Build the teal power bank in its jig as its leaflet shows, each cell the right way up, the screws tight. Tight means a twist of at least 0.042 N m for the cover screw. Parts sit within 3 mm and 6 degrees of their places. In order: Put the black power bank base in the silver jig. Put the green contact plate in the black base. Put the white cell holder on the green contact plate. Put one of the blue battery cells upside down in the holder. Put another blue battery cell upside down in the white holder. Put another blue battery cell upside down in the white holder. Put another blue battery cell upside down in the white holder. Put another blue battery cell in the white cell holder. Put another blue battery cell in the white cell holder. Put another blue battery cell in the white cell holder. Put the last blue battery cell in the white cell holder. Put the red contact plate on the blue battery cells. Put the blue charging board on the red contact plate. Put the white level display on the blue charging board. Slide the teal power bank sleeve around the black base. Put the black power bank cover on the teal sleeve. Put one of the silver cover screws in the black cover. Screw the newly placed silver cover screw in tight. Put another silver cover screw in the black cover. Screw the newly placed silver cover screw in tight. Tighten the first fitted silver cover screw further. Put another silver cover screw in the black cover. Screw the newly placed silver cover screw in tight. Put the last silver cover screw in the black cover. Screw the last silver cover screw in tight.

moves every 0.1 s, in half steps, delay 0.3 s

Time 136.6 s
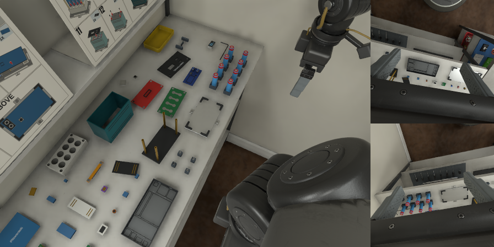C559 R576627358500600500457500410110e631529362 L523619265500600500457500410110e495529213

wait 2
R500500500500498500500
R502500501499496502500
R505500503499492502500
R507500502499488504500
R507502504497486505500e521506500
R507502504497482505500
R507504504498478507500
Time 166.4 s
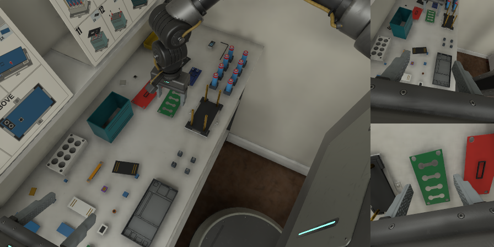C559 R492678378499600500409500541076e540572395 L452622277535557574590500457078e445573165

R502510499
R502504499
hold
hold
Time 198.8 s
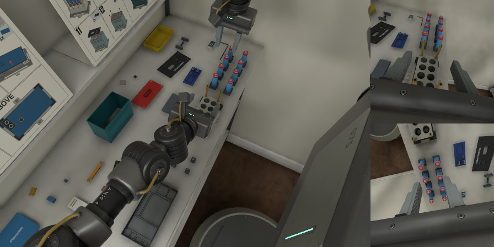C559 R533634395499600501411499545040e590550410 L518655361543537582589500454072e449623254

R500462500e500460500 L500462500e502460499
R500470500e497464503 L500470500e504466499
R500482500 L500482500
R500494500
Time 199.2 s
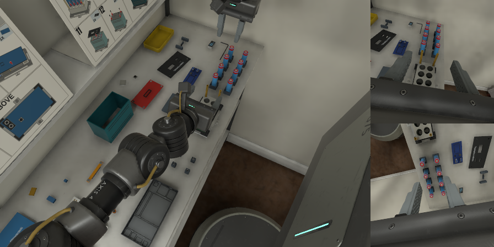C559 R533625395499600501411499546040e590540410 L518646361543537582589500454072e449614254

hold
L500498500
hold
L499498498500500500503
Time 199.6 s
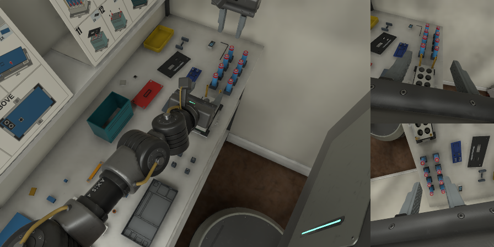C559 R533622394499600501411499545040e590536410 L519643361543537582589500454072e450609254

R501504498 L501498496
R502512499500500500503 L502496493504500499493
R506526498 L508490485507500496500
R512540499 L511484474511500495484
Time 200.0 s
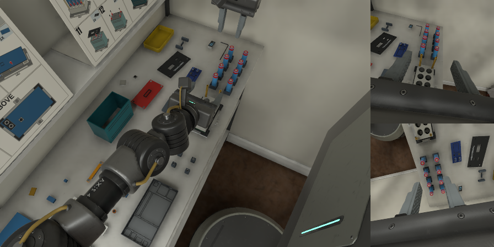C559 R533622394499600501411499546040e590536410 L518643361543537582589500454075e450609254

R517554495500500500495 L515478465515498494500
R519566494500500500493 L519474457518498491493
R517570495 L521472457518500491500
R515572496e495538510 L523472456520500490494
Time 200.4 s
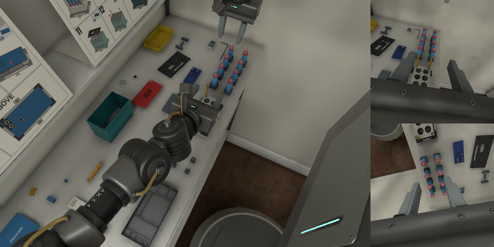C559 R535629394500600501411499546043e590539411 L520640357544531584589500454059e449612250

R515574494 L523472456519500488500
R516574491 L521474457519500488495
R518568491 L519474459518500491500
R517560493500500500503e504552507 L518478462516500491500
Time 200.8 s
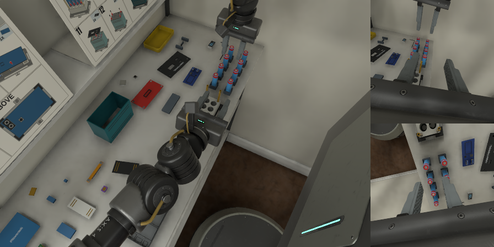C559 R539644393500600501411499546036e590548414 L525635348545517588589500455047e450620241

R513546494 L514482469513500494500
R507530496 L509490481509500495500
R503514497500500500495 L505492490
R502506499 L503498497502500499503
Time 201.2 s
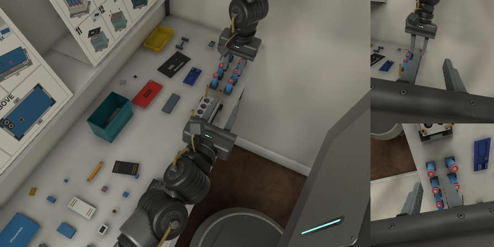C559 R542658392500600501411500546039e589557415 L528630339545503589589500455042e454627231

hold
hold
L500500500500500500496
hold
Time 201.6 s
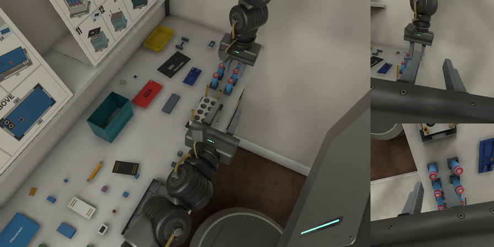C559 R543660391500600501411500546034e589561416 L529629337545500589589500455042e455630229

hold
R499504498
R499512498498500501503
R500526500
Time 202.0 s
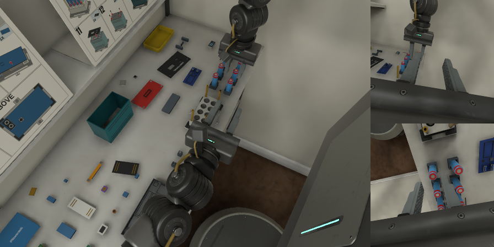C559 R543660391500600501411500546034e589561416 L529629338545500589589500455040e455630229

R500536500500500500496
R500542500500500500500
R499540498
R499528498
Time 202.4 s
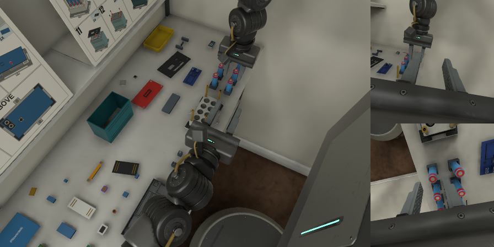C559 R543664391500600500411500546037e589563416 L529629337545500589589500455040e455630229

R500516500
R500508500
hold
hold
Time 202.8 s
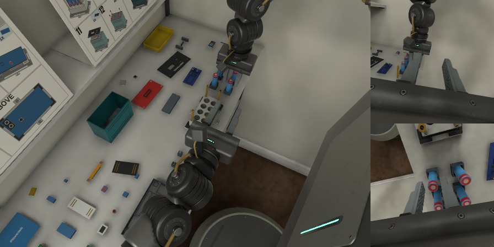C559 R542671391500600500411500546030e587568416 L529629338545500589589500455040e455630229

hold
R500498500500500500479
hold
hold
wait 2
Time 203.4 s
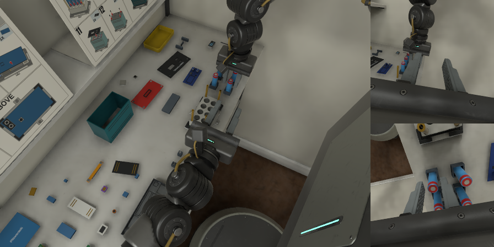C559 R543672391500600500411500546030e587568416 L529629338545500589589500455040e455630229

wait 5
R499492498 L499500504
R499484498 L497500511e497490511
R500470500 L495500524
R500456500 L492500536
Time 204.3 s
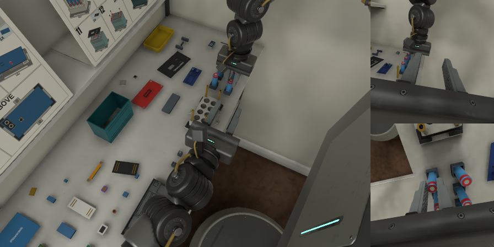C559 R543672391500600500411500546017e587568416 L529629338545500589589500455040e455630229

R496442499 L487502543
R493434498 L483500549500502500500
R489432497 L480502552
R486436494 L481502551
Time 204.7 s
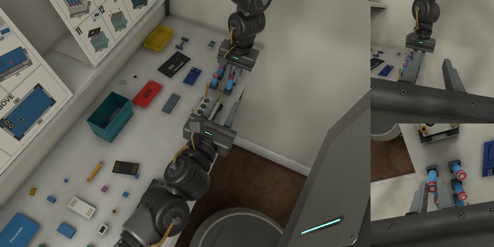C559 R542665391500600500411500546017e588565416 L528629343545500589589500455040e455628233

R483436492 L484502553
R483438492e494456493 L486500552
R483438490 L492500552
R482438488 L500500552
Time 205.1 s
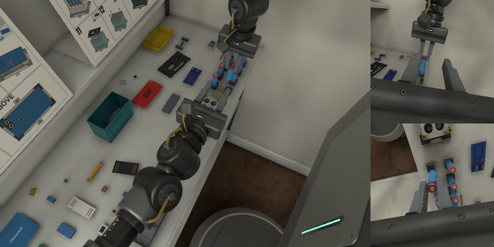C559 R540651390500600500411500546017e589557415 L524629354546500589589500454040e455626240

R481442485 L511500551
R478444481 L518500549
R476448476e476446482 L522500548
R475452472e472440477 L524502547
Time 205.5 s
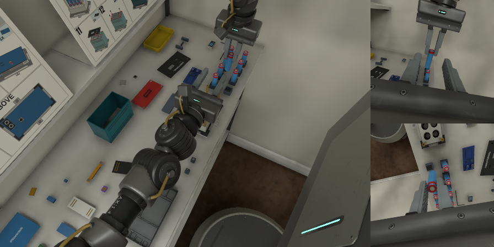C559 R536638388500600500411500546017e587548414 L523630365546500589589500454040e457624249

R474462468 L523502543
R478476467 L519502536
R483488471 L514500525
R490496480498500501500 L509500516
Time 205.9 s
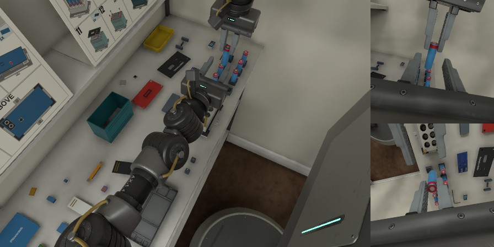C559 R531627383500600500411500546017e583538410 L528630376546500589589500454040e463624259

R495498489 L504500507
hold
hold
hold
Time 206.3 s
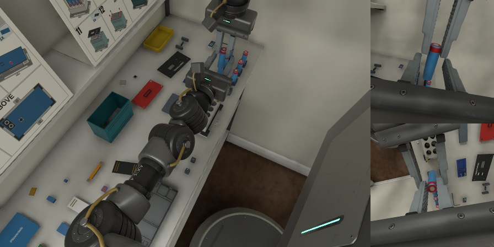C559 R528625378500600499411500546017e578535408 L530630381546500589589500454040e467624264

L498500501500500500488
L499498502500500500469
R500500500
L500498500
hold
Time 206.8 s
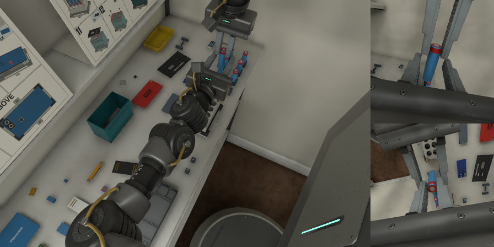C559 R528625378500600499411500546017e578535408 L530630381546500589589500454040e467624264

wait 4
R500500500500500500515
R500500500500500500513
hold
hold
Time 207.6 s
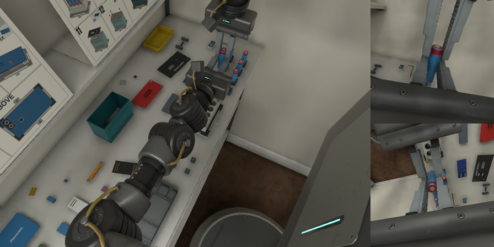C559 R528625378500600499411500546017e578535408 L530630381546500589589500454017e467624265

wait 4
R499490498
R499480498
R499472498
R500470500 L499500498499500496500
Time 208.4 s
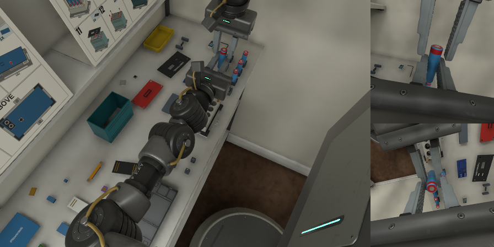C559 R528625378500600499411500546030e578535408 L530630381546500589589500454017e467624265

R500474500 L499500498494500485500
R500480500 L500500500485500471500
L500498500474500451500
L500498500464500431500
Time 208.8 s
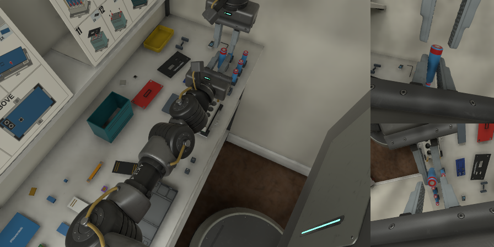C559 R528619378500600499411500546030e579532407 L530630381546500589589498454017e467624265

L500500500458500418500
L500500500456500411500e524530489
L499500498452500406500
L499500498449500402500
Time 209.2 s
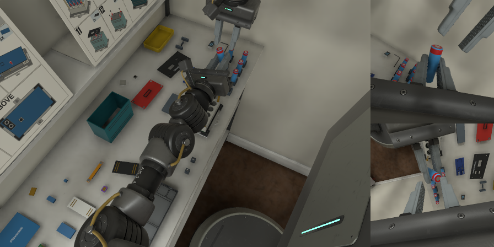C559 R528618378500600499411500546030e580531406 L530630381546500589579454459017e470628263

L502498499449500402500
L502498499449500402500
L500498500449500402500
L500500500449500402500
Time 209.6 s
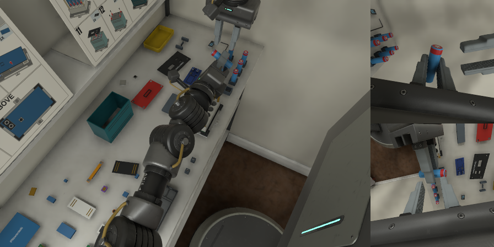C559 R528618378500600499411500546030e580531406 L530630381546500589536409481017e475635260

L500500500449500402500
L500500500449500402500
L500500500453500408500
L502498499456500413500
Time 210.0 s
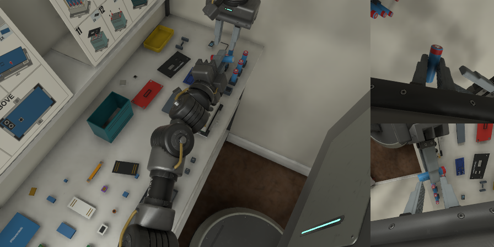C559 R528618378500600499411500546030e580531406 L530630381546500589459411521017e484641259

L500500500461500424500
L500500500467500437500
L500500500476500453500
L499498498483500470500
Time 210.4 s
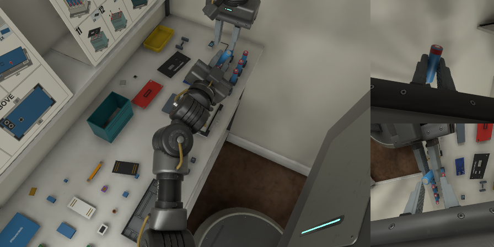C559 R528618378500600499411500546030e580531406 L530630381546500589416465543017e493646259

L501500498491500484500
hold
hold
hold
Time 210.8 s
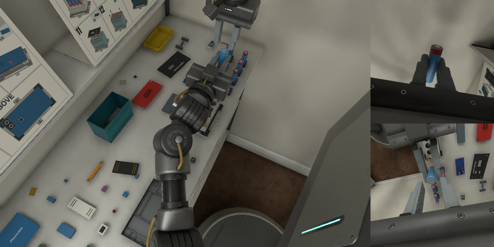C559 R528618378500600499411500546030e580531406 L530630381546500589411499546017e498648259

R499502498
R499508498500500500503
R501516498
R501522498
R501526498500500500495
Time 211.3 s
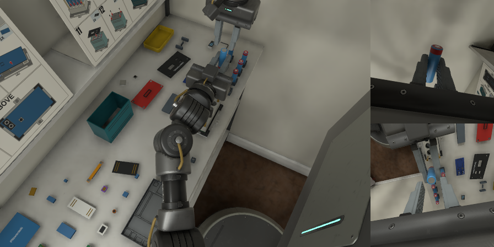C559 R528618378500600499411500546030e580531406 L530630381546500589411501546017e499648259

R501526496e490508501
R499520496
R499512498
hold
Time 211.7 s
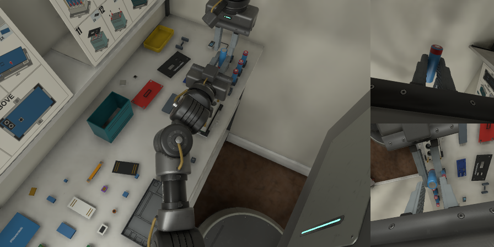C559 R528623377500600499411501546028e578534407 L530630381546500589411501546017e499648259

hold
hold
R499500498501500502481 L500498500
hold
hold
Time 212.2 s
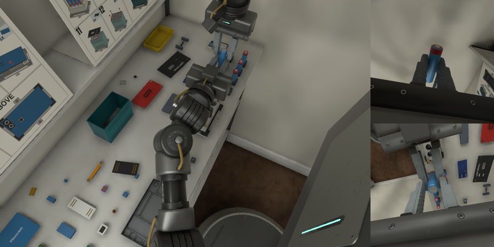C559 R528625377500600499411501546028e577535407 L530630381546500589411501546017e499648259

hold
R500500500
hold
hold
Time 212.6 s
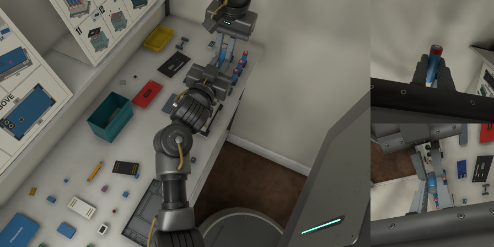C559 R528625377499600499411500546017e577535407 L530630381546500589411500546017e499648259

hold
L500500500500500500517
hold
hold
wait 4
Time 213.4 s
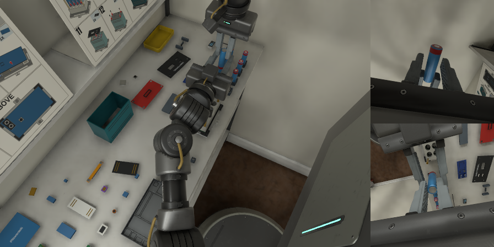C559 R528625377499600499411500546017e577535407 L530630381546500589411500546034e499648259

hold
L495500491
L490500480
L481500462
L476500445
L474502431
L480500423500500500505
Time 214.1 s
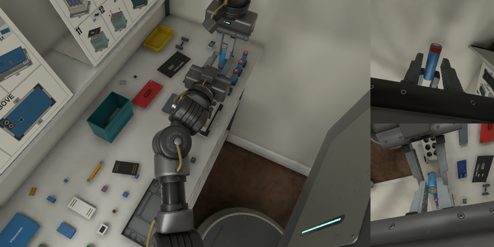C559 R528625377499600499411500546017e577535407 L529630379545500589411500545034e498648258

L493500419
L509502414
R498504499 L520502411
R493510496 L525500412
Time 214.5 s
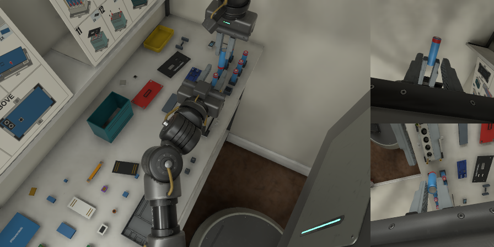C559 R528625377499600499411500546017e577535407 L524630366545501589411500545036e494652246

R485522492 L523498421
R478532490 L519498434
R474542491 L514498454502502499504
R477548492 L508500471
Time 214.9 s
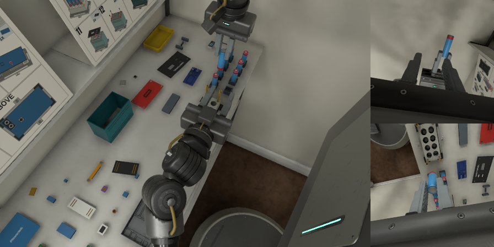C559 R528626377499600499411500546017e576535407 L527630348545501589411500545039e495657230

R482554495 L504500486500500500500
R488556495500500500500 L503500495500500500497
R494558495
R499558498
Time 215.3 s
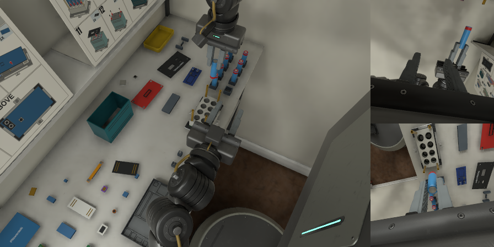C559 R523635375500600499411500546017e569541407 L530630337546500589411500546043e497659220

R501558502e486536502
R501558504
R501552502
R502544499
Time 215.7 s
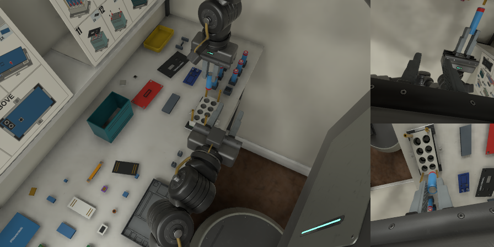C559 R521647374500600499411500546017e564549407 L531630336546500589411500546040e497659219

R502532499
R502520499
hold
hold
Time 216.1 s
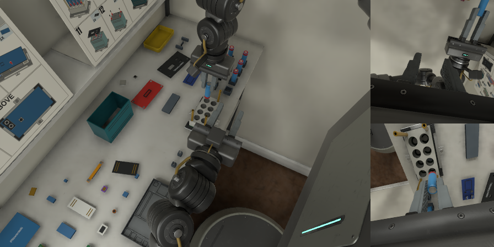C559 R521658374500600499411500546017e561557408 L531630336546500589411500546040e497659219

R500500500
R500500500
hold
R499500498
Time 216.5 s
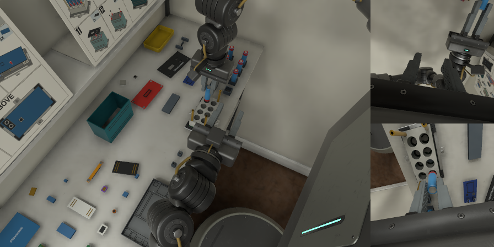C559 R522661374500600499411500546017e561559408 L531630336546500589411500546040e497659219

R499502498
R499504498
R499504498
R500504500
hold
R502502499
